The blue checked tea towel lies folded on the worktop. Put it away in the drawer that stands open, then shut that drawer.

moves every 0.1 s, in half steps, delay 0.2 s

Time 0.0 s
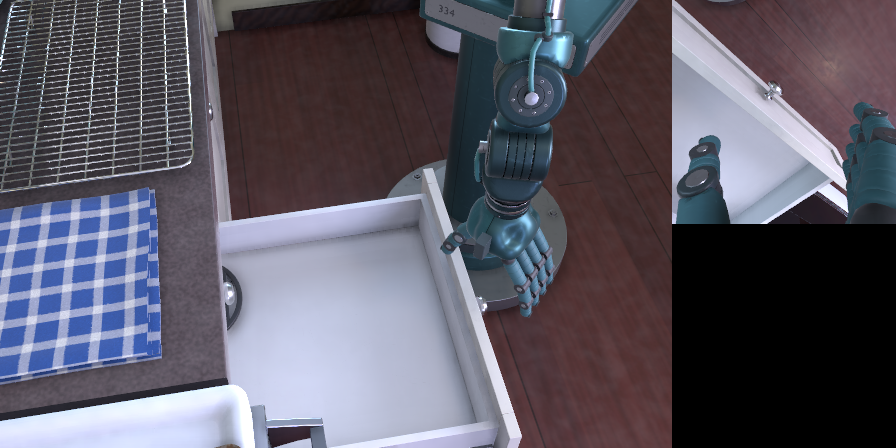C550 R549727419500600500581500442126t500424645i535574647m512574647r488574647l465574647

hold
R490488497498502501500
R476468492497502503500
R455442487496504506500
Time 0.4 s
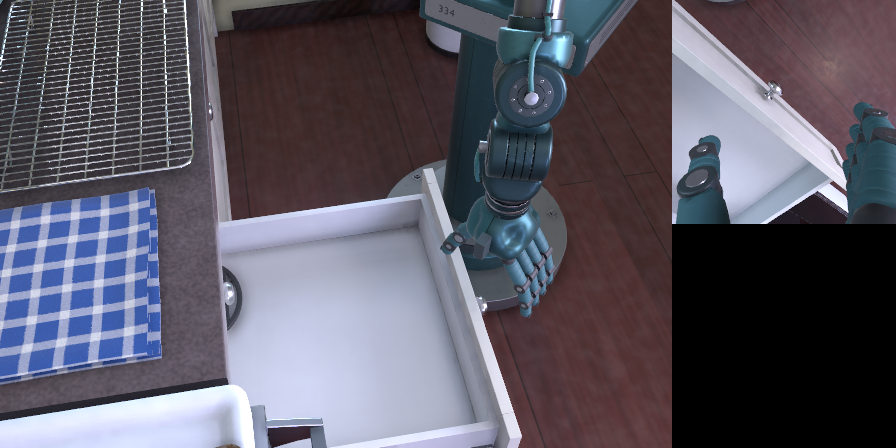C550 R549727419500600500581500442126t500424645i535574647m512574647r488574647l465574647

R441422484494506507500
R433412482492510507500
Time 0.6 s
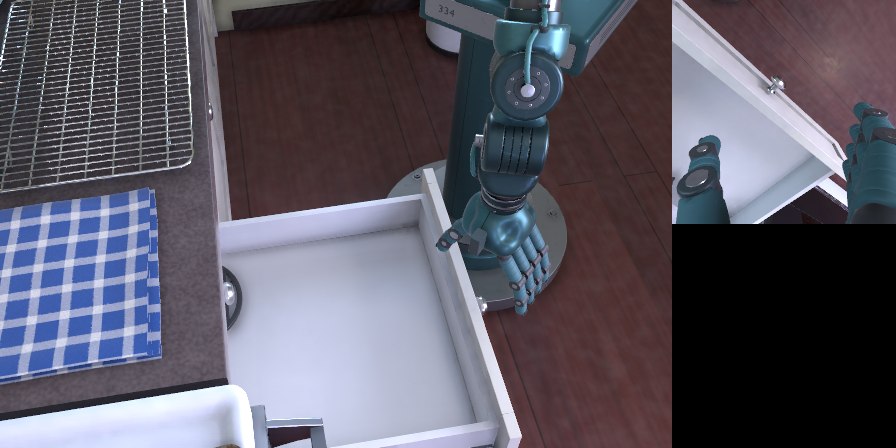C550 R545722417498600498580501441126t500424645i535574647m512574647r488574647l465574647

R433410482492510507500
R431408481491508510500
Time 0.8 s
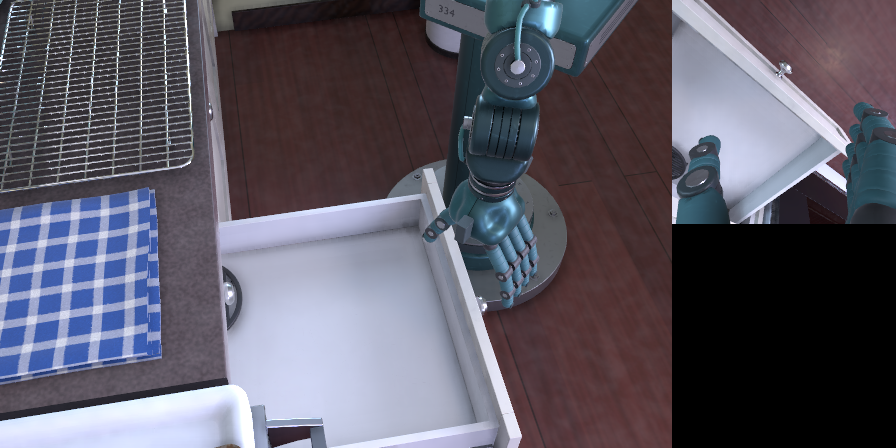C550 R540715416496600496579501439126t500424645i535574647m512574647r488574647l465574647

R426408481491508510500
R426408481493508509500
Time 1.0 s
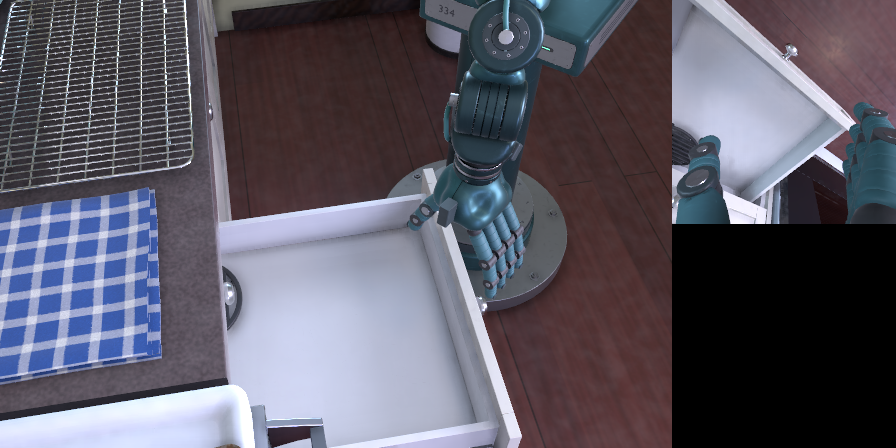C550 R531704414493599493577501436126t500424645i535574647m512574647r488574647l465574647

R424404479492508507500
R428406480492508507500
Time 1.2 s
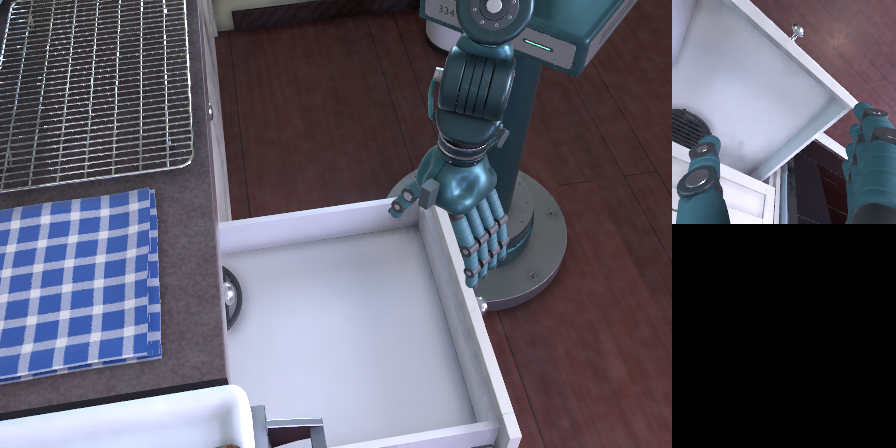C550 R524694412489599490575501433126t500424645i535574647m512574647r488574647l465574647

R428406480490510508500
R428406478491510510500
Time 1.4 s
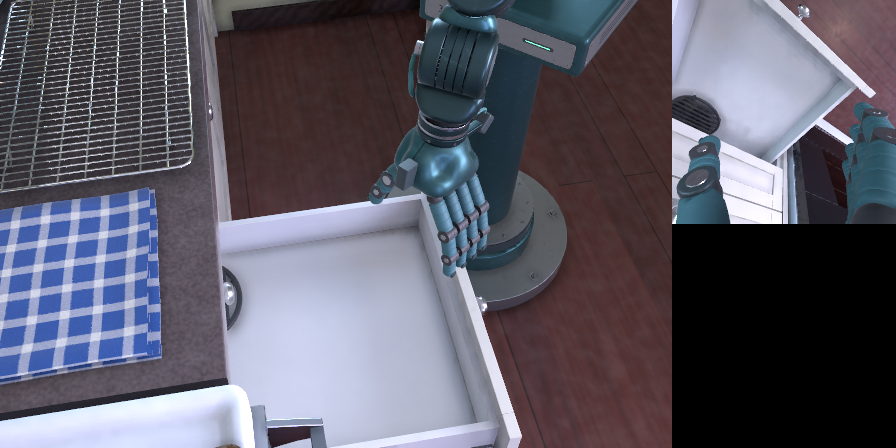C550 R518687410488598488573501432126t500424645i535574647m512574647r488574647l465574647

R428406478493508509500
R426410481493508509500
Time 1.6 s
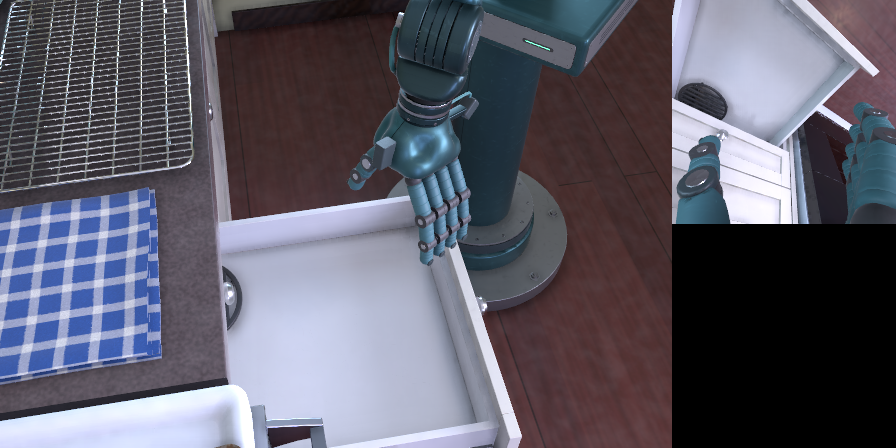C550 R509675407484597484570500429126t500424645i535574647m512574647r488574647l465574647

R423414482491508510500
R418422482491510510500
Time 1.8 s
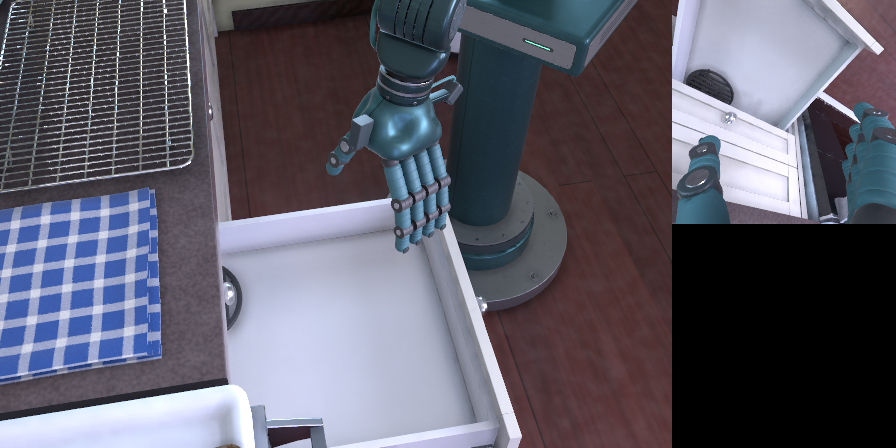C550 R504668406481597483569501428126t500424645i535574647m512574647r488574647l465574647

R412432477489510511500
R405444476489510511500
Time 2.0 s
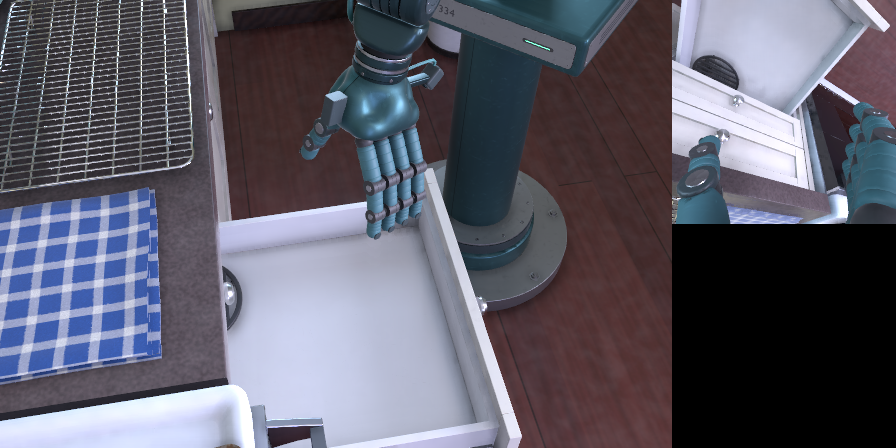C550 R494658403477595480566500425126t500424645i535574647m512574647r488574647l465574647

R398454472489510511500
R391462473489512511500
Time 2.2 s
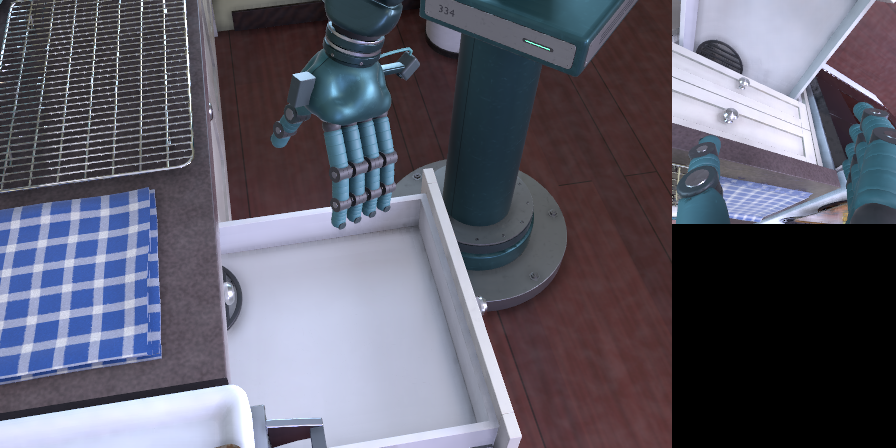C550 R484652401473594477563500423126t500424645i535574647m512574647r488574647l465574647

R385468473488512513500
R387468472488512513500
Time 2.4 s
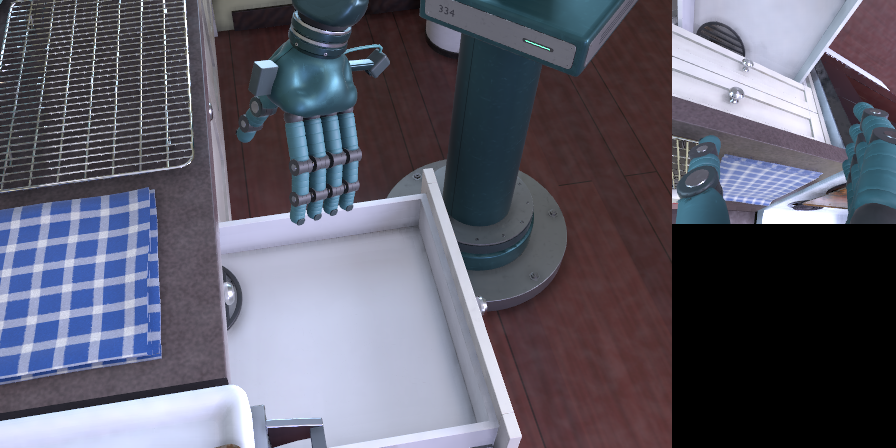C550 R473648398469592475560499420126t500424645i535574647m512574647r488574647l465574647

R390470469488510513500
R394472469487510511500
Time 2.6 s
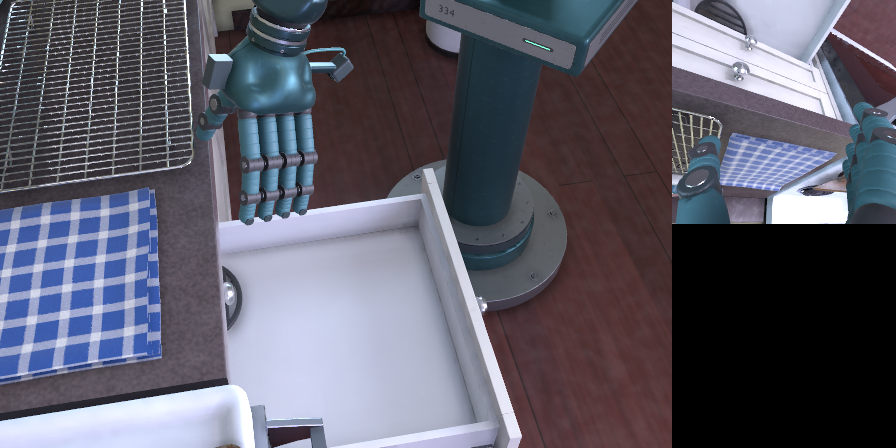C550 R465645396465590474558498419126t500424645i535574647m512574647r488574647l465574647

R400474472487510511500
R415478479491510510500
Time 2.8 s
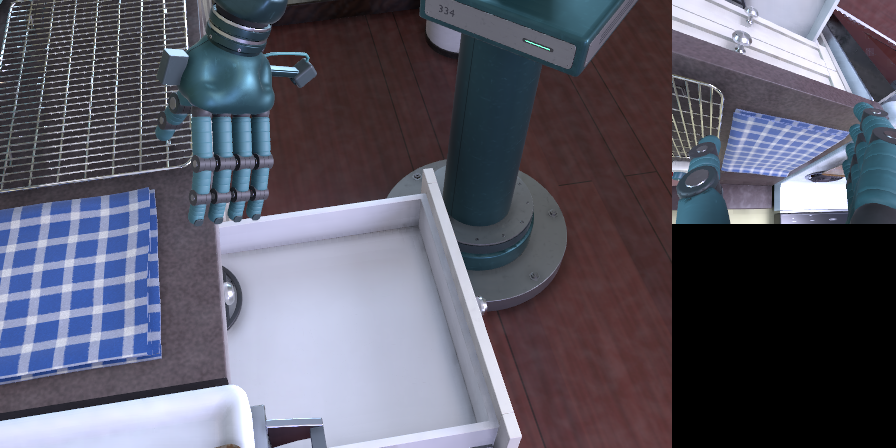C550 R454642392461588471555497417126t500424645i535574647m512574647r488574647l465574647

R434484484493508509500
R458490490
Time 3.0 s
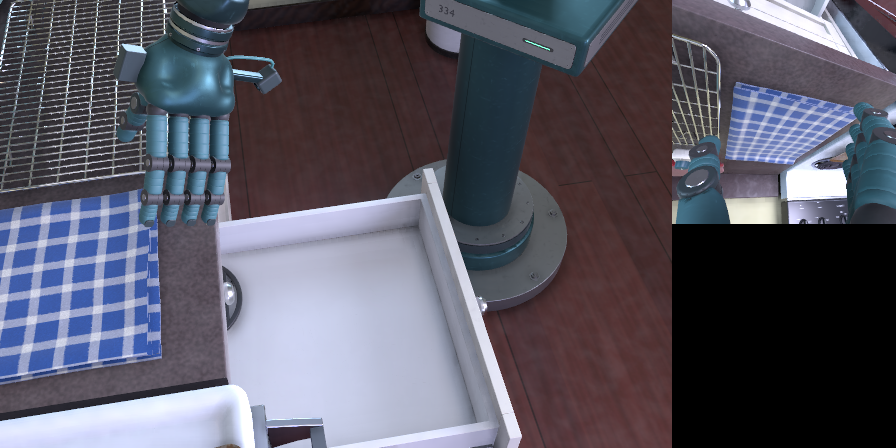C550 R442639389456585469551495414126t500424645i535574647m512574647r488574647l465574647

hold
hold
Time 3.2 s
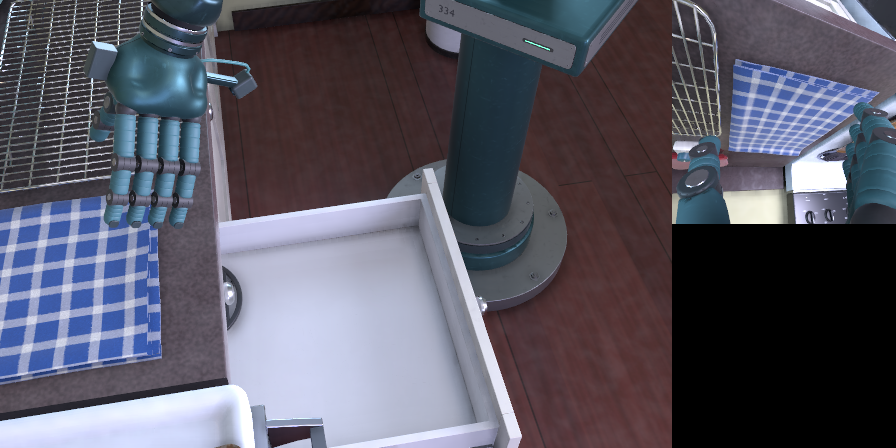C550 R437638388454583469550495413126t500424645i535574647m512574647r488574647l465574647

hold
hold
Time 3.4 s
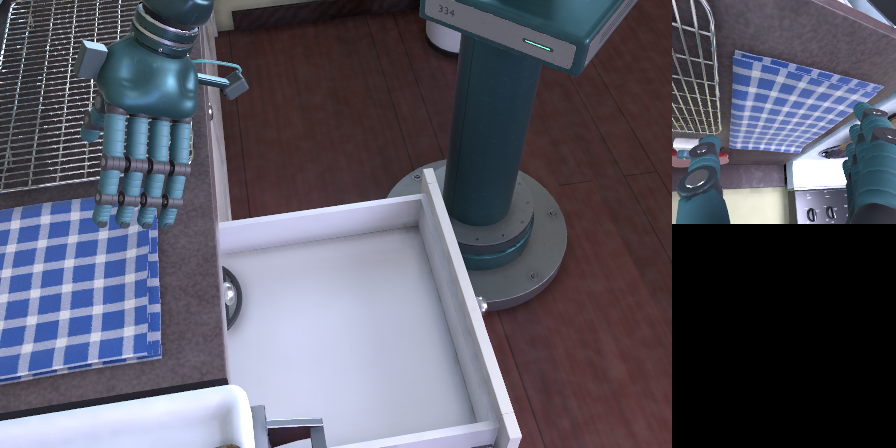C550 R436638388454583469550495413126t500424645i535574647m512574647r488574647l465574647

Ri500506498l500506498
Ri500516492l500516492
Ri500516491l500516491
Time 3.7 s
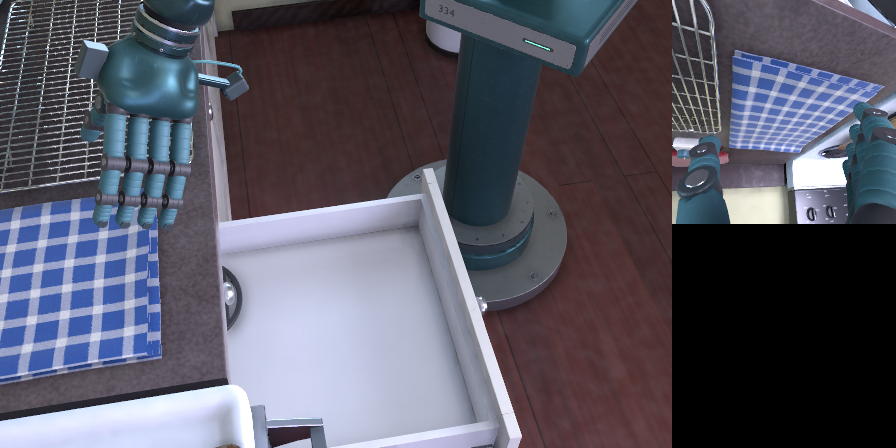C550 R436638388454583469550495413126t500424645i535574647m512574647r488574647l465574647

Ri500523485l500523485
Ri500516489l500516489
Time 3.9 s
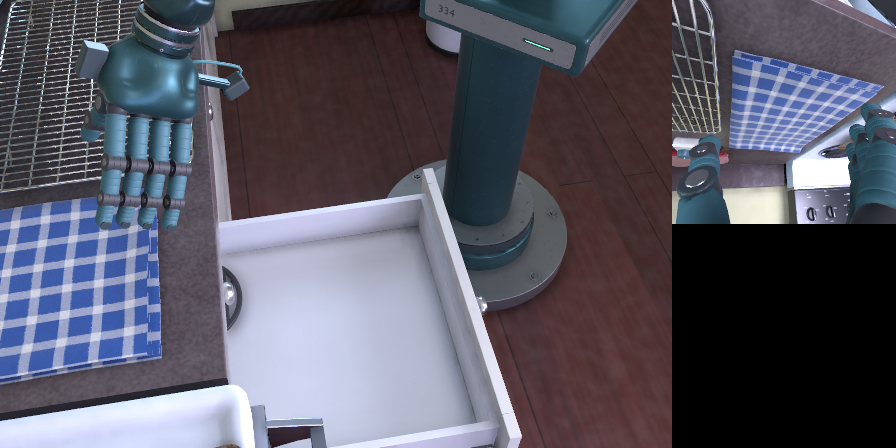C550 R436638388454583469550495413126t500424645i535583643m512574647r488574647l465583643

Ri500512491l500512491
hold
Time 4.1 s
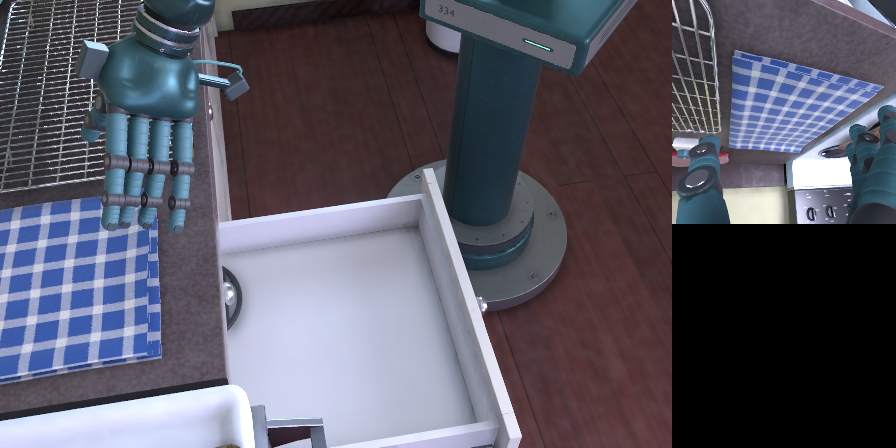C550 R436638388454583469550495413126t500424644i535599633m512574647r488574647l465599633

hold
R489522489498500501500t500501500
R479544478499502503500t500505502i500499500m500496501r500496501l500499500
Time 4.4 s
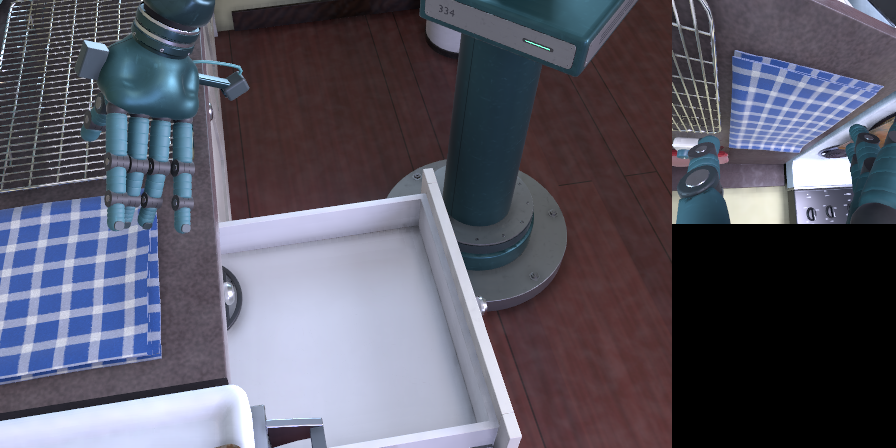C550 R436638388454583469550495414126t500424644i535602629m512574647r488574647l465602629

R470568466499502503500t500501500i500500499m500499500r500499500l500500499
R470568464498502505500t500503500
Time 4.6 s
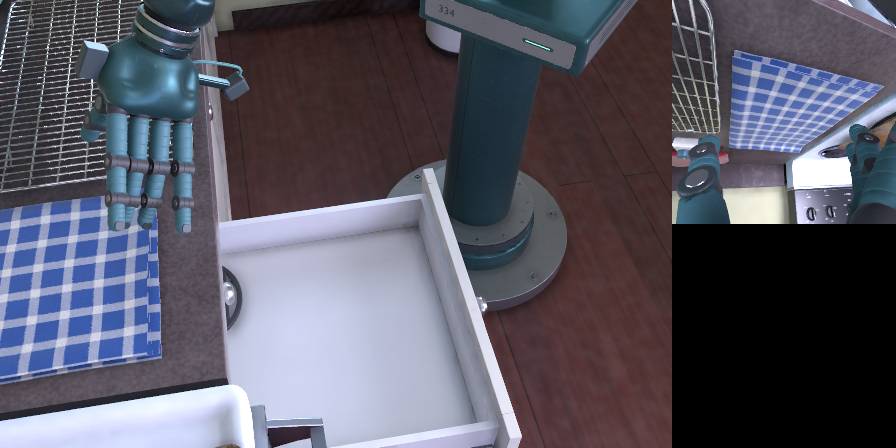C550 R435640387453583468550495413126t500424645i535603629m512574647r488574647l465603629

R476566475t500508503i500501499m500495502r500495502l500501499
R485552484t500500499i500503497m500500499r500500499l500503497
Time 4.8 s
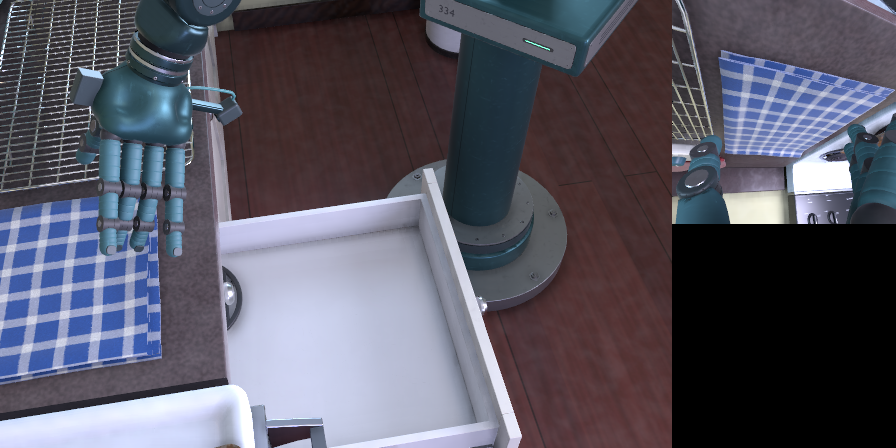C550 R433645384453582468549495413126t500426645i535600631m512572647r488572647l465600631

R493542492t500501500m500499500r500499500
R494538496498500501500t500508502i500502499m500494502r500494502l500501499
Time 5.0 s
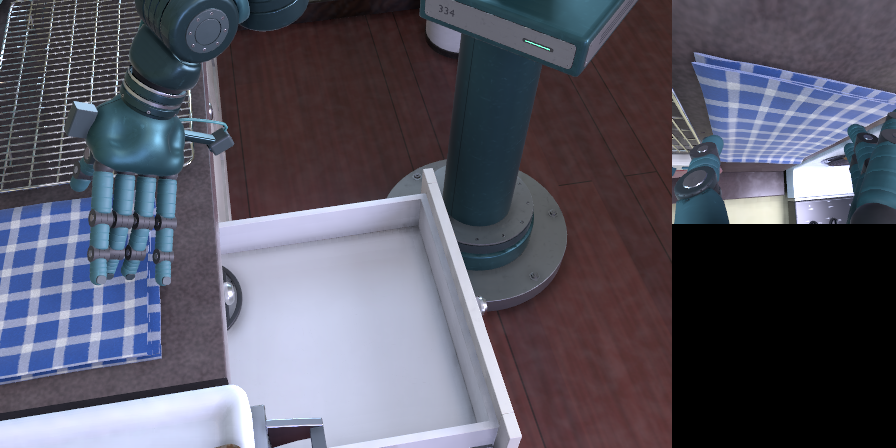C550 R430652381451581468549495413126t500428645i535599633m512571647r488571647l465599633

R497522499t500499499i500504496m500501500r500501500l500504496
Rt500504501i500502498m500496501r500496501l500503498
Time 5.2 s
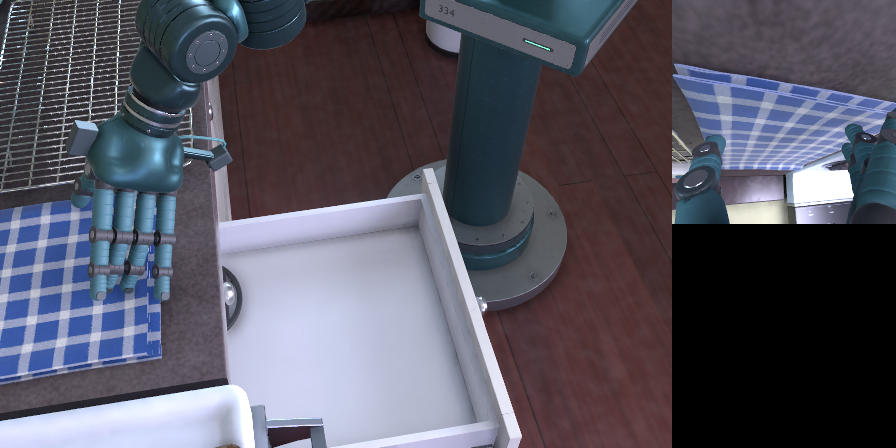C550 R430657380451581468549495413123t500429646i535598633m512570647r488570647l465598633

Rt500508502i500497503m500492502r500494501l500499500
R500510500t500510503i500494505m500490502r500492501l500496503
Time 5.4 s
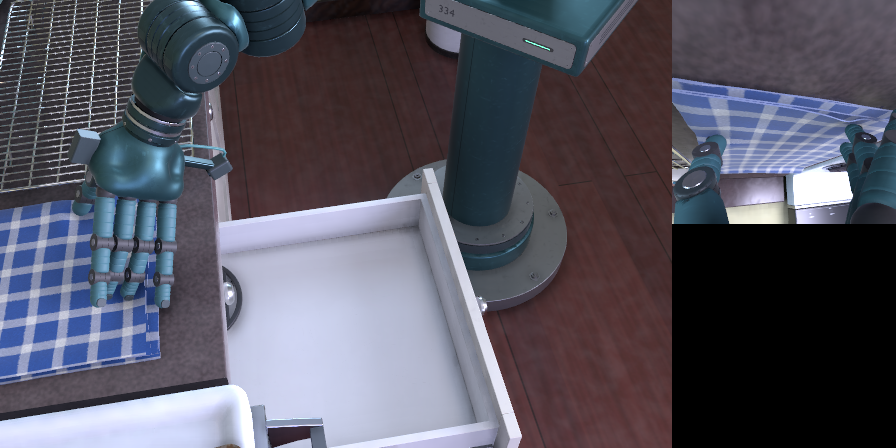C550 R429658380451581467549495413121t500430646i535600631m512570648r488568648l465598634

Ri500494505m500491502l500494505
Rt500507501i500494505m500493501r500498500l500493505
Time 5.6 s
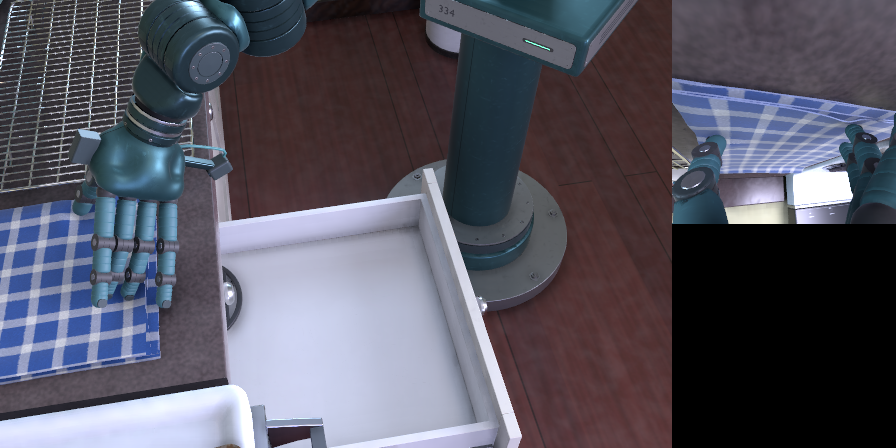C550 R429658380451581467549495413119t500430646i535600631m512569647r488566649l465598633

R500514500t500503500i500493505m500497500r500502499l500493505
R500518500t500501500m500498500r500504499
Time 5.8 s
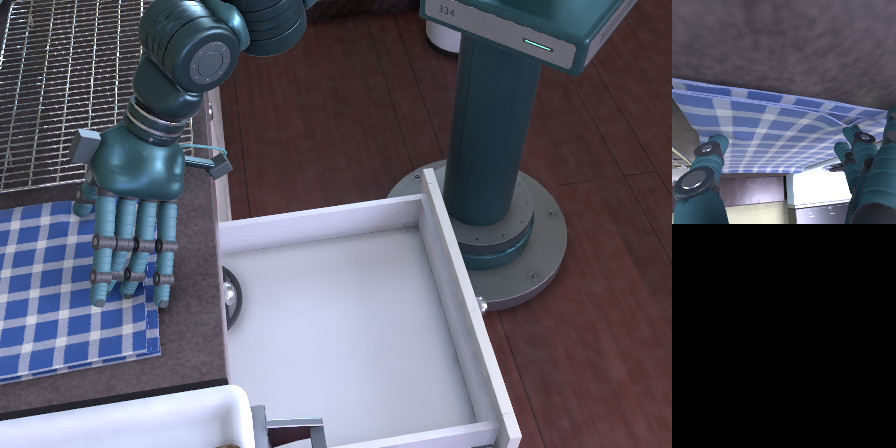C550 R429658380450581467549495413113t500433647i535595635m512566648r488561649l465595636

R500520500t500500499i500498502m500499500l500497502
Rr500502499l500500499
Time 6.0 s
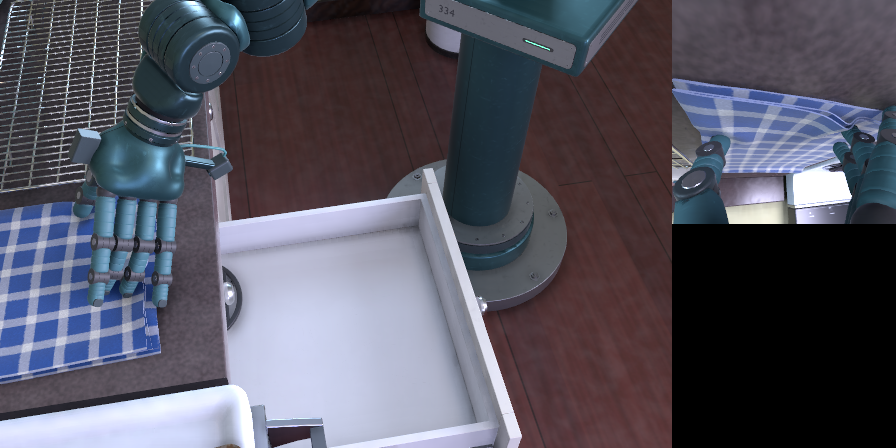C550 R429658380450580467549495413112t500433646i535593637m512566648r488562649l465590639

Rt500500499i500501499r500502499l500502498
Ri500503497m500499500l500504497
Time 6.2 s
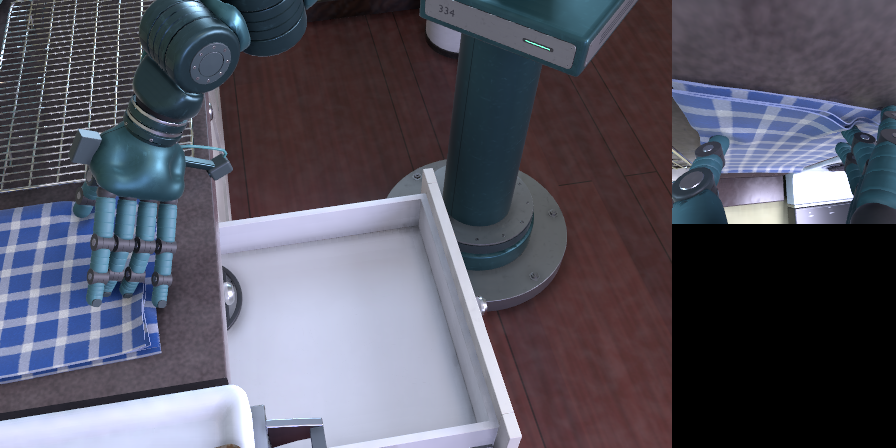C550 R429658380450580467549494413114t500433646i535593637m512566647r488564648l465589640

Ri500505496l500506496
Rl500506496
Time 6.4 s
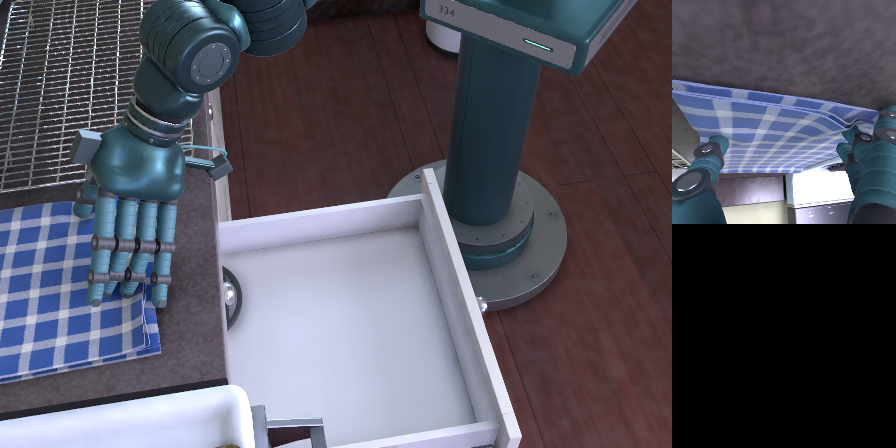C550 R429658380450580467549494413114t500433645i535593637m512566647r488564648l465588640

R501514502i500506495l500506496
R501510502t500501500r500499499
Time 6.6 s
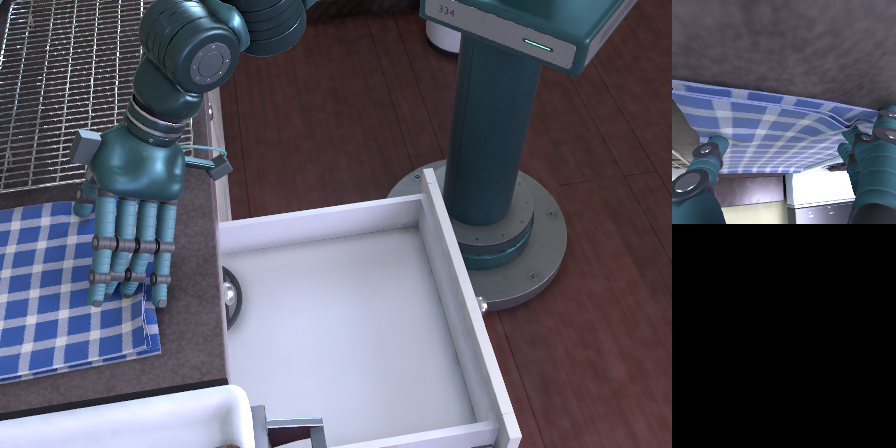C550 R429658380450580467549494413115t500433645i535594637m512566647r488565648l465592638

Rt500504501i500502498m500496501r500497500l500499500
R501508502t500507502i500501499m500493502r500495501l500497502
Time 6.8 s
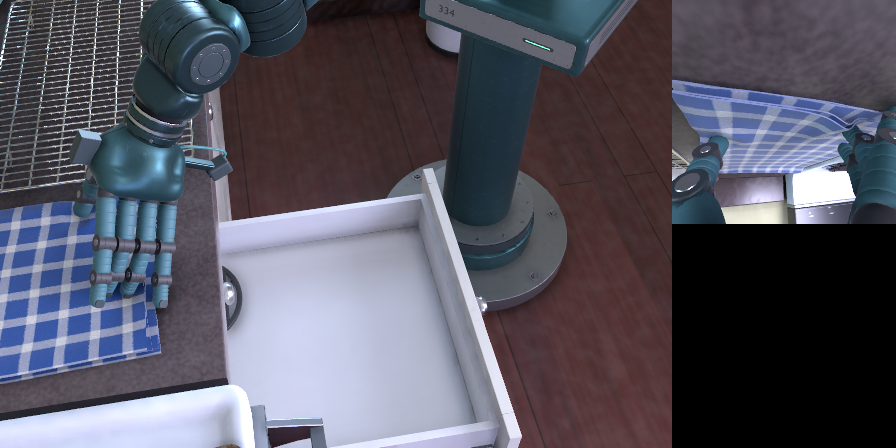C550 R429658380450580467549495413115t500433645i535596635m512567647r488565647l465596634

Rt500516502i500499500m500486502r500488502l500495503
Rt500527503i500499501m500477503r500480503l500494504
R503510501499500498500t500529501i500498501m500476502r500480501l500493504
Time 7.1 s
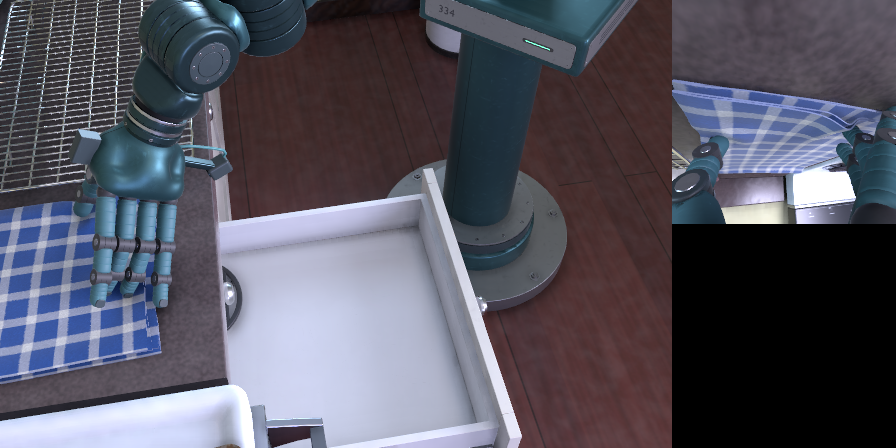C550 R429658380451581467549495413112t500434645i535595636m512566647r488562648l465595635

Rt500526500i500498501m500479501r500484500l500493504
Rt500521498i500498502m500482499r500489498l500493504
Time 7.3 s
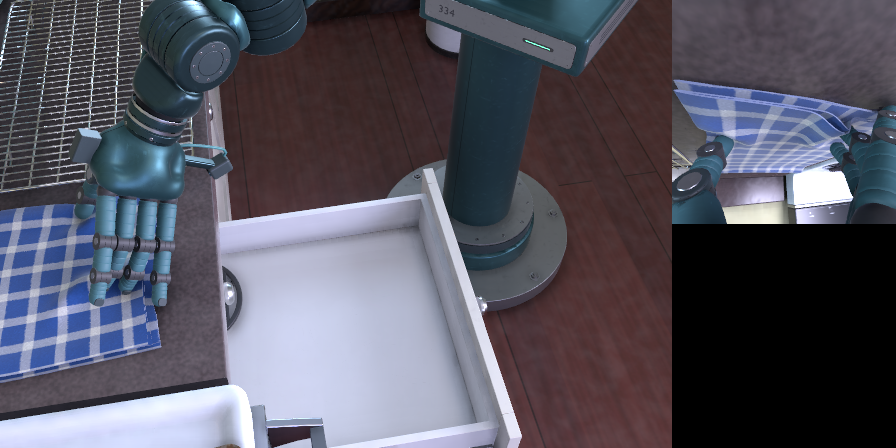C550 R429658380450580467549495413098t500441646i535593637m512559648r488554649l465592637

R501514502499500498500t500518496i500494504m500483498r500490497
Rt500519494i500493504m500480496r500488496l500495503
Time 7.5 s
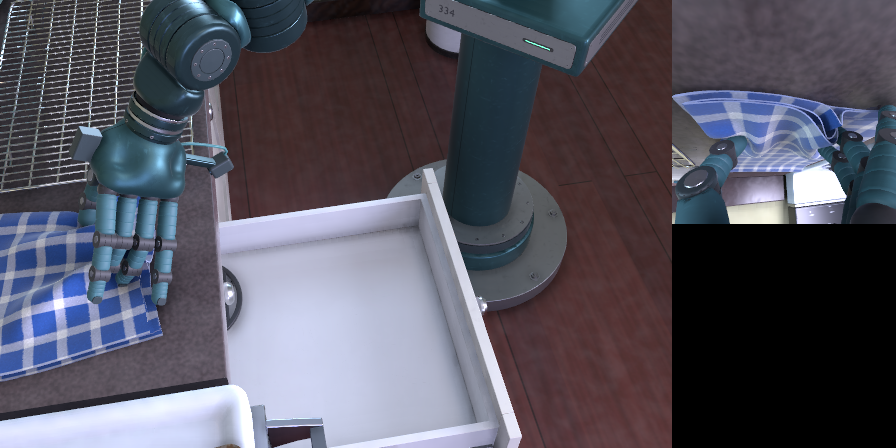C550 R430658380451580467549494413074t500454647i535591638m512549649r488542649l465588639

R500512504i500495503m500482497r500490497l500495503
R501510504501500497500t500516495i500496502m500479497r500486497l500494503
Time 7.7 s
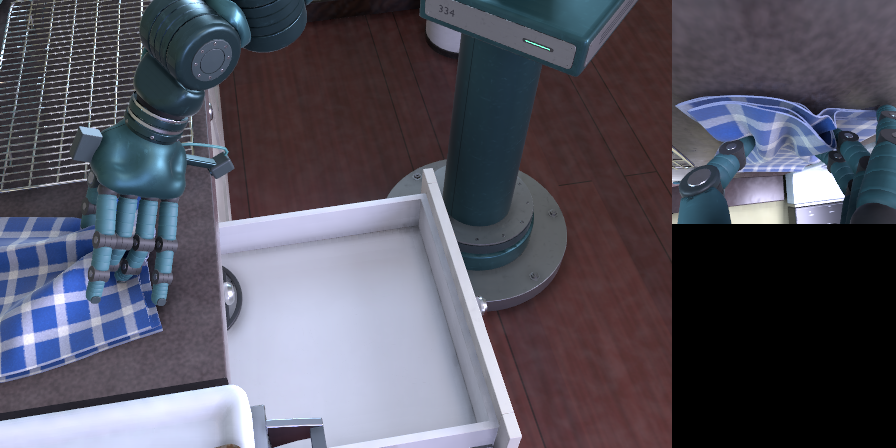C550 R430658380451580466549493413060t500462647i535590639m512544648r488536648l465584641

Rt500510498i500496502m500485499r500491499
Rt500501500i500501499m500494500r500498500l500504498
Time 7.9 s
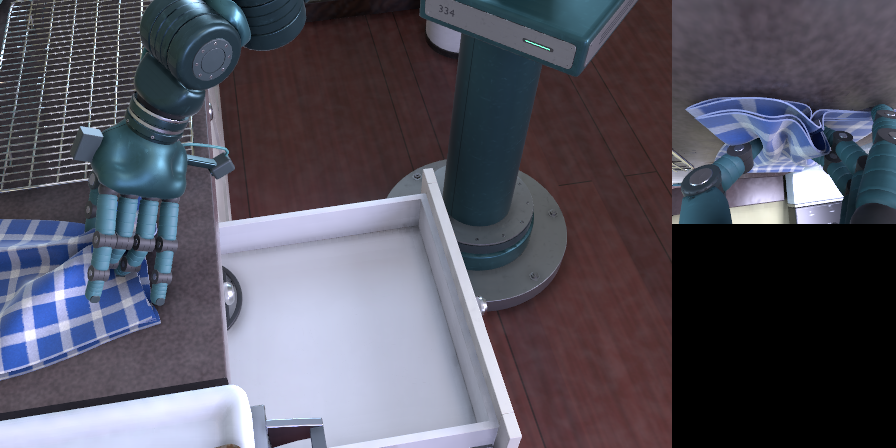C550 R430658380451580465549492413040t500473643i535587641m512533646r488528645l465581643

R501510504500500500500t500495502i500505497m500499501r500503502l500514492
Rt500487502i500513491m500506501r500510502l500519489
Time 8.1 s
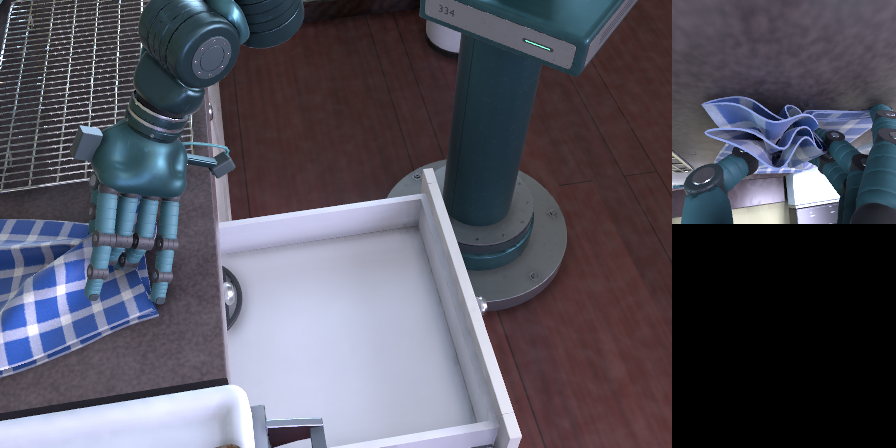C550 R430658380452581465548491413028t500478642i535586642m512526645r488522644l465578645

R500510504500500500500t500492502i500513491m500502501r500504501l500517488
Rt500490502i500511491m500505502r500506501l500512491
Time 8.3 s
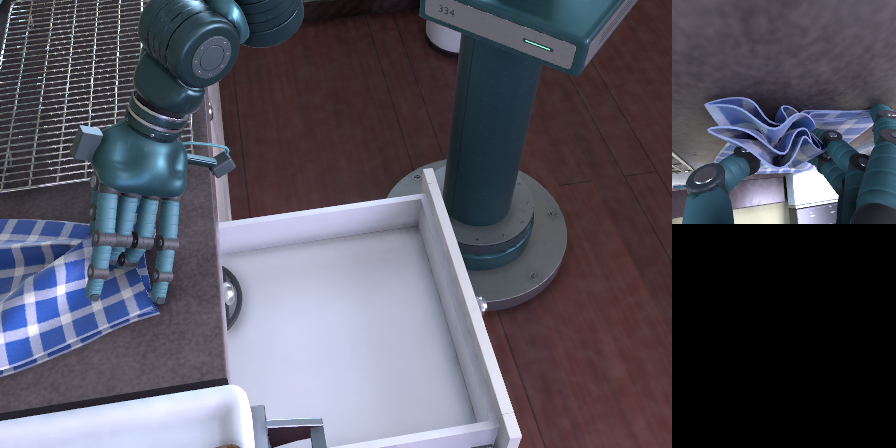C550 R430658381452580464548490413032t500476643i535589640m512527645r488525646l465587641

R501508502499500498500t500495501i500507494m500502502r500500501
R503508501t500496501r500499500
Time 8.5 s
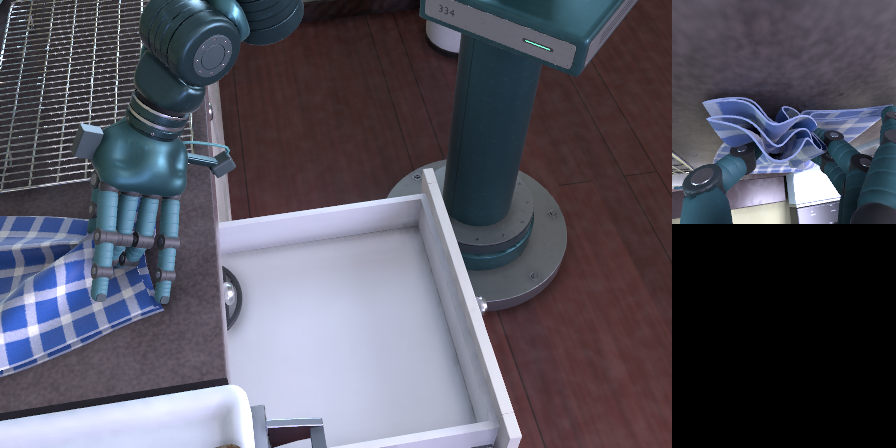C550 R430658381452580464548490413040t500470644i535598633m512528645r488529646l465598633

R503510501499500496500t500500501m500500501
R503510501497498497500t500504500m500496500r500495499
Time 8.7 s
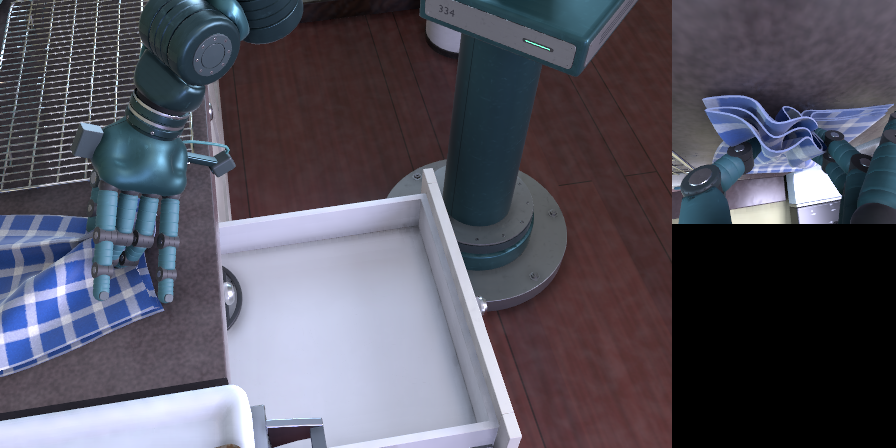C550 R430658381453580463548489413043t500468644i535600632m512529646r488530647l465600632

R503510503497500497500t500509498i500501499m500493498r500492498l500501499
R504510500497500497500t500519494i500498502m500485496r500485496l500498502
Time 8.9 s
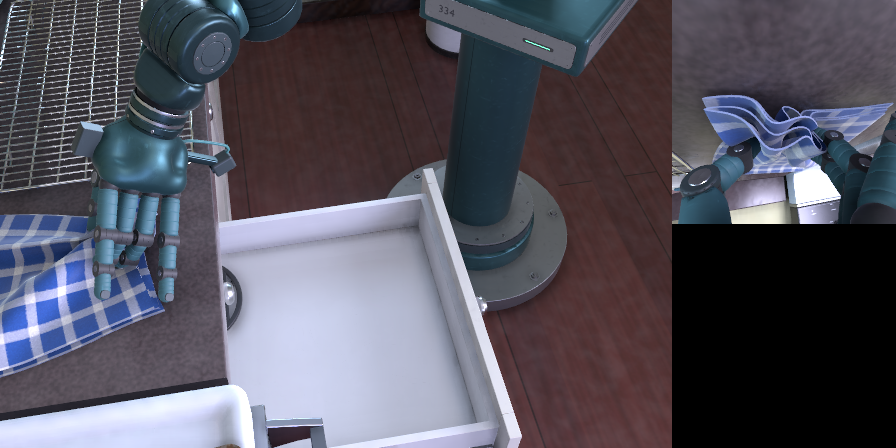C550 R430658381453580463548488413042t500468644i535601631m512529647r488528647l465601631

R504508499497500497500t500527490i500494504m500479493r500480493l500495504
R501506502497500497500t500524491i500493506m500481494r500483494l500493506
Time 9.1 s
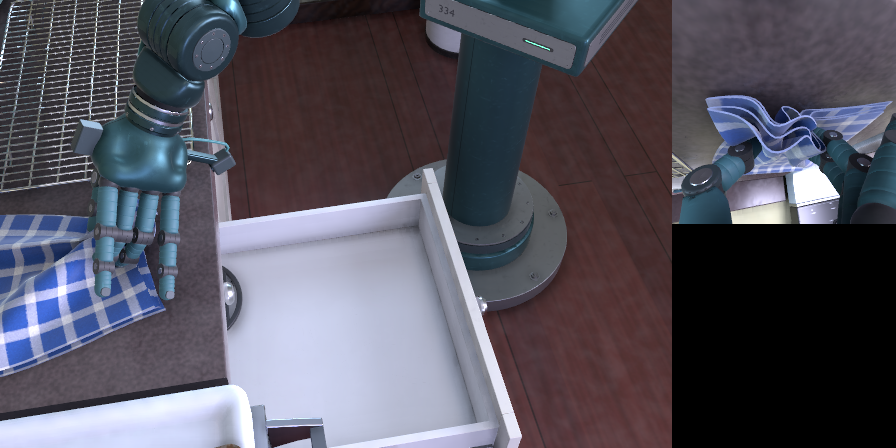C550 R431658381454580462548487413035t500472644i535600631m512526646r488524646l465600631

Rt500519493i500493505m500484495r500487496l500493506
Rt500514495i500493505m500488497r500489497l500493505
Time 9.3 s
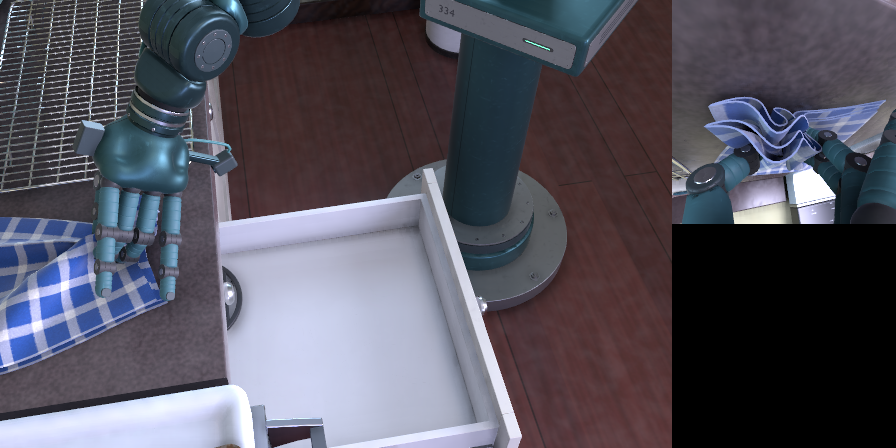C550 R431658381454580461548485414019t500481641i535598633m512519644r488516643l465598633

Rt500514495i500493504m500488497r500488497
Ri500493504m500487496
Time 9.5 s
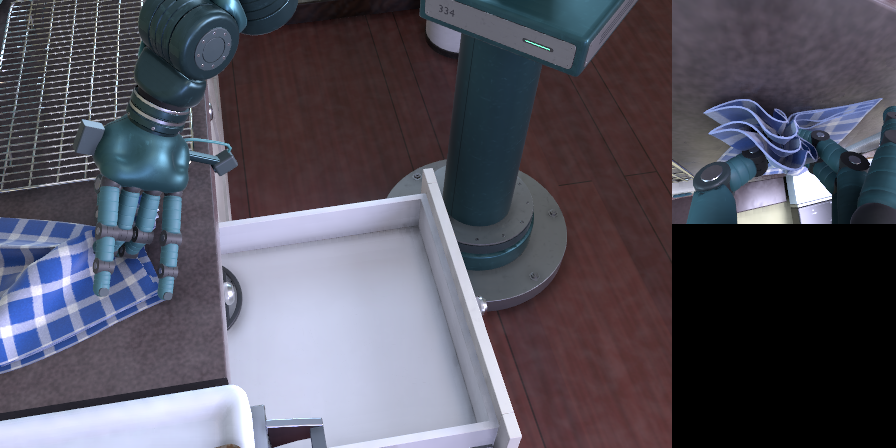C550 R431658381455580460548484414007t500487639i535594636m512513642r488512642l465594636

Rt500515494i500494504r500487496
R501504502t500516493i500493504m500486495r500486495
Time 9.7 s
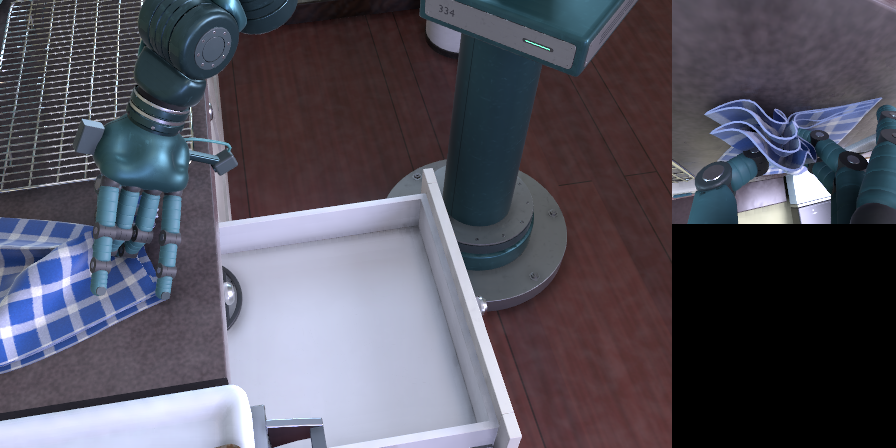C550 R431658381455580460548484414007t500487640i535588640m512513643r488512643l465587641

Ri500495503
Rt500517492i500498501m500485495
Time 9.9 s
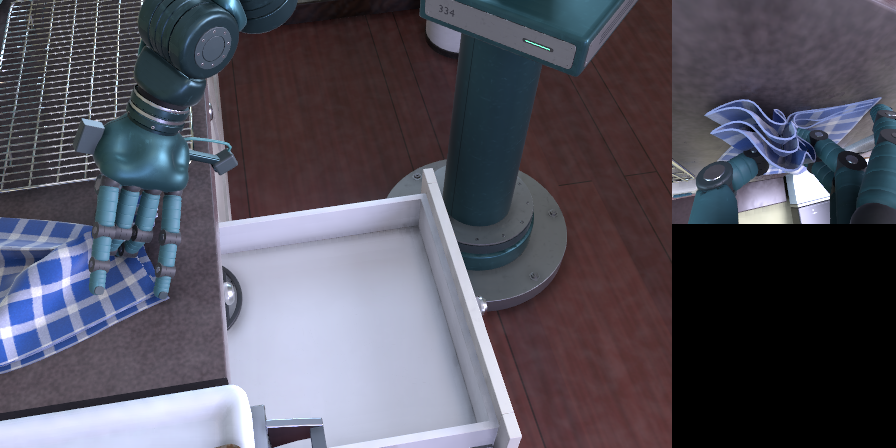C550 R431658381455580460548484414007t500487641i535586641m512512643r488512644l465586642

Ri500499500r500486494l500503498
Rr500485494
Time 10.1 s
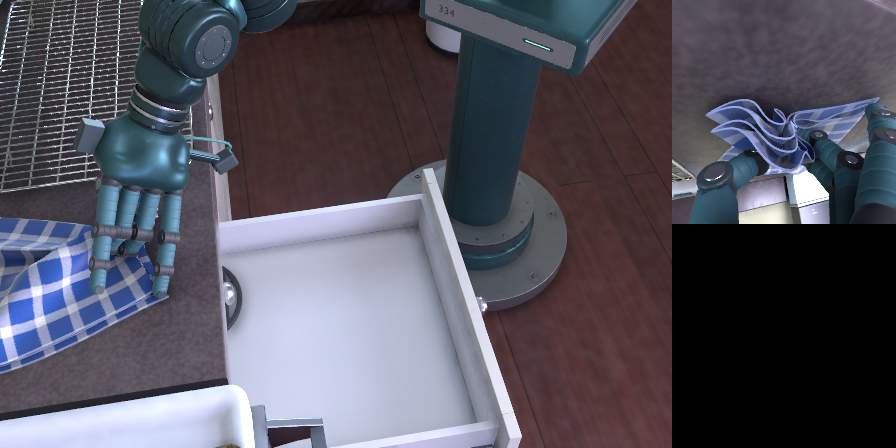C550 R431658381455580460548484414006t500487641i535582644m512512644r488511644l465586642

Rm500485494
Rt500518492i500497501
hold
R504496505i500497501
R514478510502500499500m500484494
R524460512t500519491r500484494
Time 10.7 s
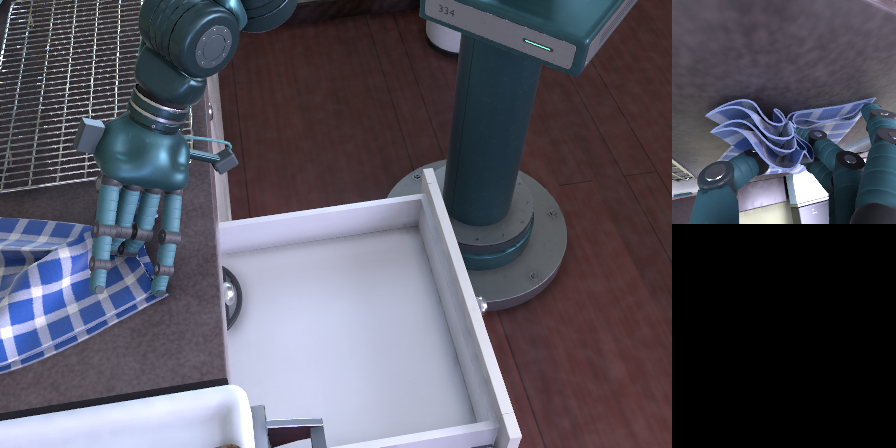C550 R431658381455580460548484414006t500487642i535579644m512512644r488511644l465586642

R528448513503498497500
R534440517504498494500m500484493
